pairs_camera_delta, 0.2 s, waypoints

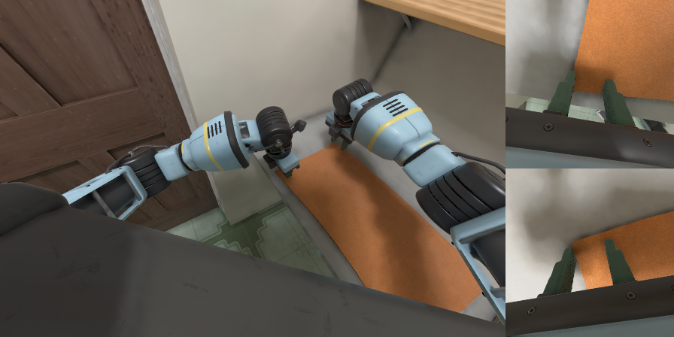R 308 -93 645, 25 43 86, 48 72 -50, 38. L 101 2 576, 26 43 86, 48 72 -51, 36. Base. Head 14 55. Camera 1308, 0 -57 -82

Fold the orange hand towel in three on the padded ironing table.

R: position x=+1 y=+3 z=+5 rotation rx=+0.0 ry=+0.0 rz=+0.0 | L: position x=+1 y=+4 z=+4 rotation rx=+0.0 ry=+0.1 rz=+0.0 | base forward=+0 left=+0 turn_left=+0.0
